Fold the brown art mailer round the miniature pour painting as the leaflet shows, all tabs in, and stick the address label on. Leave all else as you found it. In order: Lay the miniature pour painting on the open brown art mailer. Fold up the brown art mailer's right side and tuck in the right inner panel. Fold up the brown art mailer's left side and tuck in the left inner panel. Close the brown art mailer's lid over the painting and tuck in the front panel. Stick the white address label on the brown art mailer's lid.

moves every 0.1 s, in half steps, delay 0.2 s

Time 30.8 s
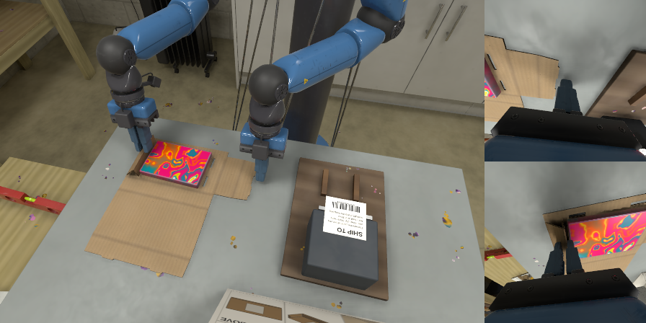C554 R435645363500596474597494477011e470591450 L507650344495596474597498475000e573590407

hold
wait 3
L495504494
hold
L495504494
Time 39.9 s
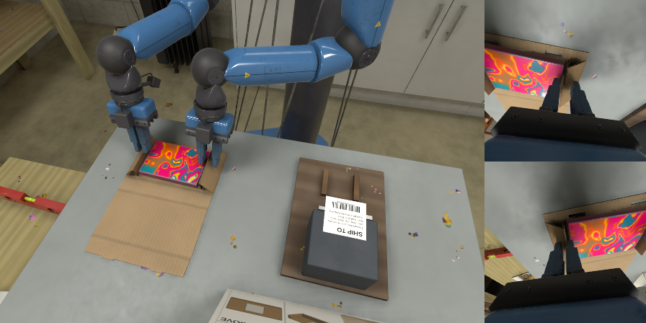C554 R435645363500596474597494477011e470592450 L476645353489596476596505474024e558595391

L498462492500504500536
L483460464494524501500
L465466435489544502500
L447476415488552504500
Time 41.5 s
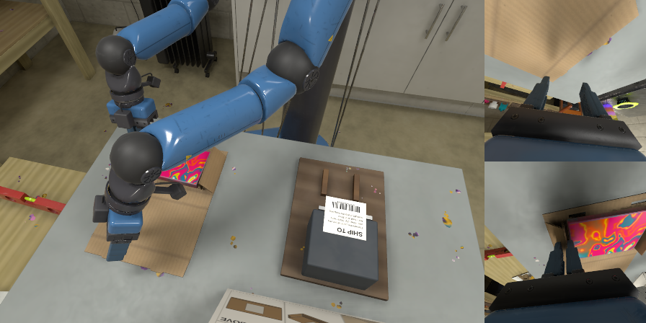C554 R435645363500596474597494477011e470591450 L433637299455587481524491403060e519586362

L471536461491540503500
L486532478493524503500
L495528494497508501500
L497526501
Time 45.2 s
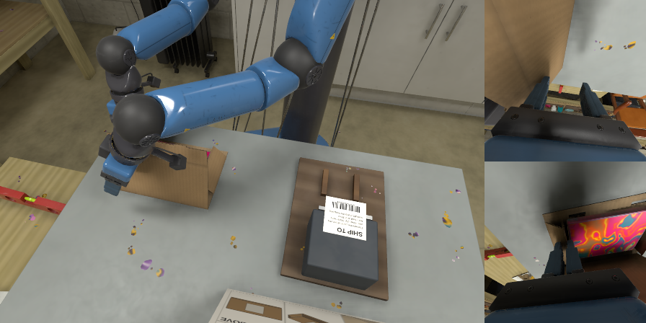C554 R435645363500596474597494477011e470591450 L431633333452587512475500403059e524590371

L485558480
L490552486
L496536495
L498518503
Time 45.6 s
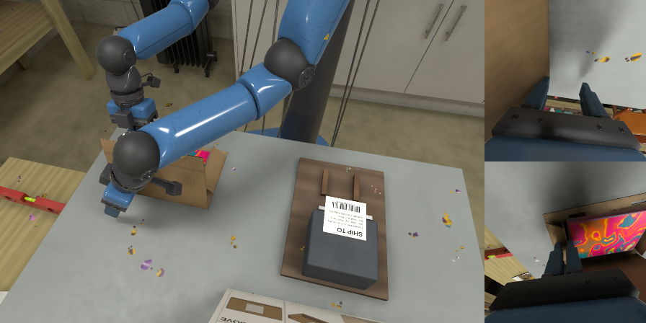C554 R435645363500596474597494477011e470591450 L427646327451586512475500403059e519588367

L499510509
L499506512
L499502512
L499498512
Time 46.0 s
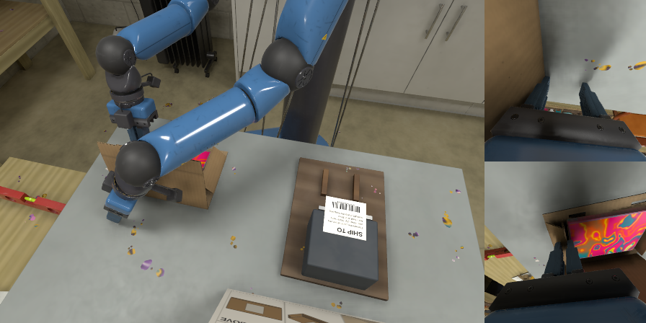C554 R435645363500596474597494477011e470591450 L427650327451586512475499403058e519587366

L501490513
L500486514
L500484517
L501484523
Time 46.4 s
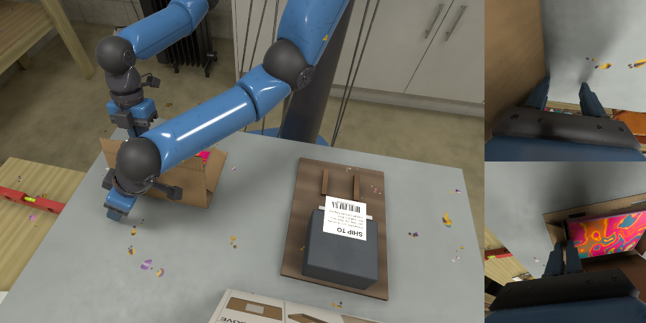C554 R435645363500597474597494477011e470592450 L427649327451587511475498403057e520588367

L502484526
L503488531
L505492535
L507496539
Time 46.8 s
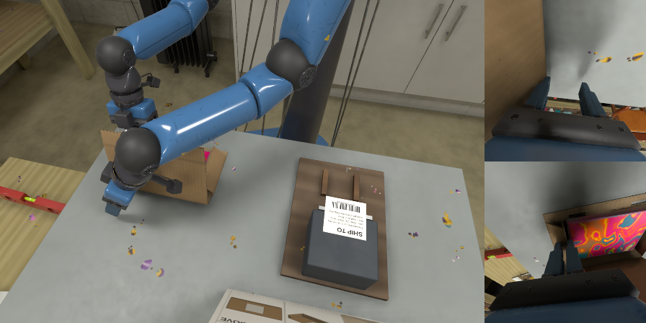C554 R435645363500597474597494477011e470591450 L427645329451587509476497403056e521589369

L508504544
L509512543
L508518534
hold
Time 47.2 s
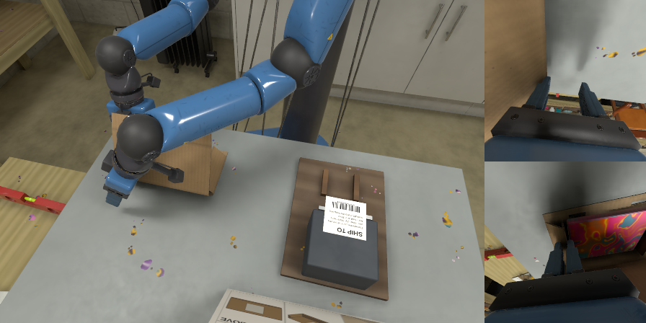C554 R435645363500597474597494477011e470591449 L428641333450586509476496403056e524590371

hold
hold
L500520510
R503524499 L500516507
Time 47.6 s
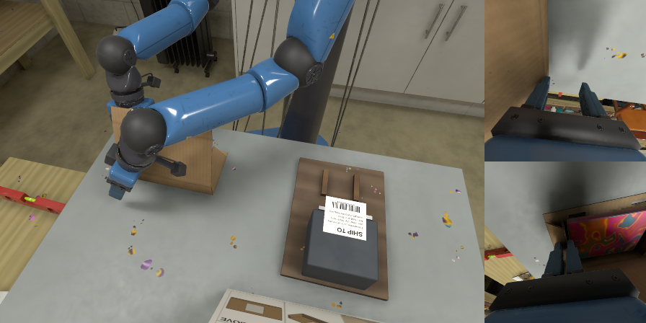C554 R435645363499596474597494477011e470591450 L429641336450586511476499403057e525591373

R504518498500500500500 L498510499
R506510499500502500514 L497504491
R506508499500502500513 L497500491
hold
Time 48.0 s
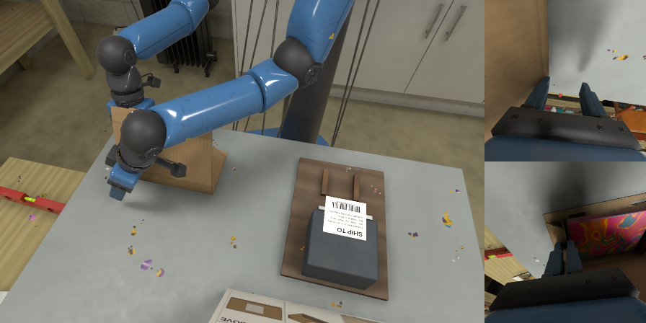C554 R435645363499596474597495477011e471592450 L429642336451586512475499403059e524591372

R503508499
R502498501 L500496500500500500534
R504478512499500504500 L499484494499500497500
R510460528502502508500 L498468489497500493500
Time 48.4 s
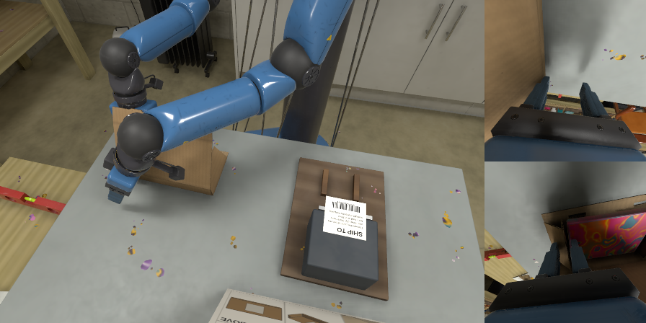C554 R435646363498597474597496476024e471592450 L429642335452587512475500403059e524590372

R519462554503502507500 L501450488495500482500
R526470576502500504476 L505438493492500473500
R530466584 L507430507493500475500
R532456580 L512428525495500482500
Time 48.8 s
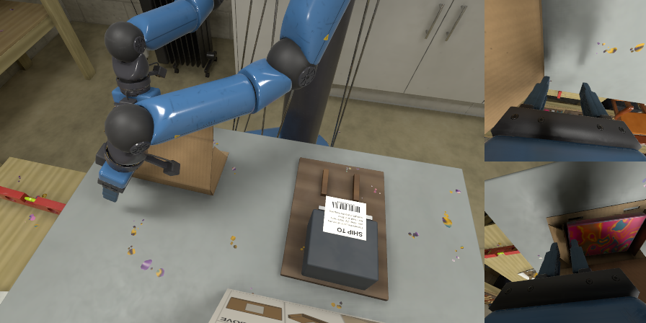C554 R438639369494597475597500475024e474593456 L429636333458590511475500403059e521589370

R530452569 L516430547
R524454557 L517440563502502497500
R513472533 L515484566512504496500
R503490509 L511532561519506494500
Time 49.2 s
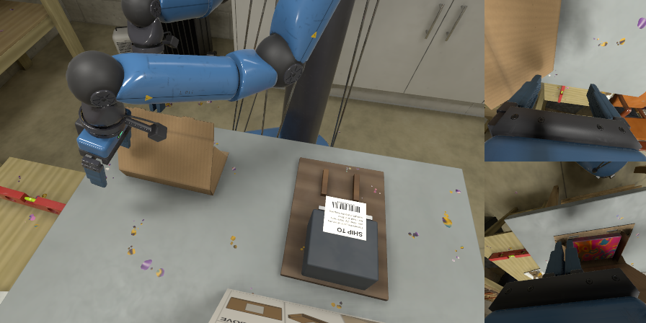C554 R444630386493597475597500476001e481595471 L431620338469595507475499403094e516587370

R499502494 L506564545522506493500
R498510489 L501576527519506496500
R496520485498500499500 L500578517514506497500
R496528481496500499500 L503572514509504497500
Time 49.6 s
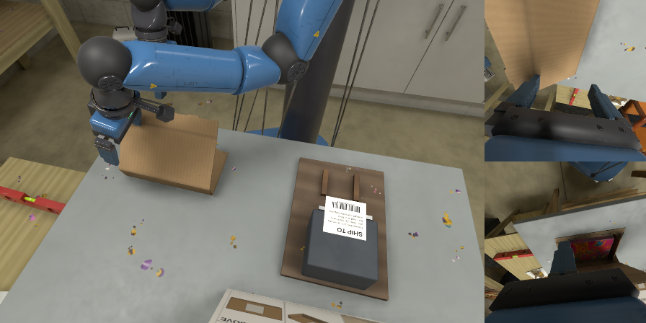C554 R446626390493597475597500476000e482595473 L433623351473595519472511405094e518589373

R494536474493500503500 L505560511506502499500
R493538471493500503500 L504548508
R495524482494500501500 L505530503
hold
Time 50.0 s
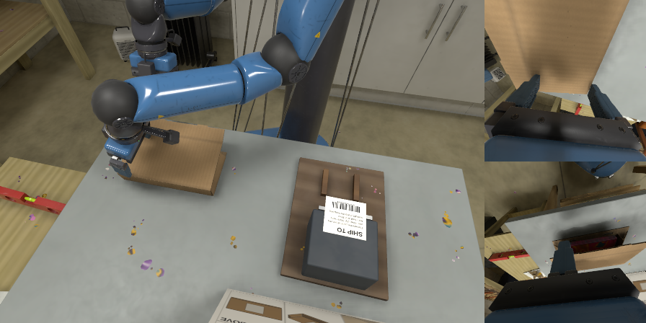C554 R445632386493596473597500476000e482595472 L433639354476593528469520407093e519589373

hold
L505526506
R498502496
hold
